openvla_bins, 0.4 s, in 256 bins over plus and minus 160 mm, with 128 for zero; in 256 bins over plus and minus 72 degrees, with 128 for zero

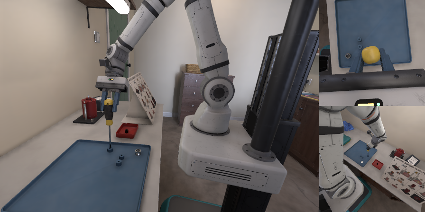R -190 9 558, -8 97 -21, -100 -8 4, 33. Base. Camera 1164, 6 -95 -31

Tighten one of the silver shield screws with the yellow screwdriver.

127 134 130 128 128 128 1 128 128 128
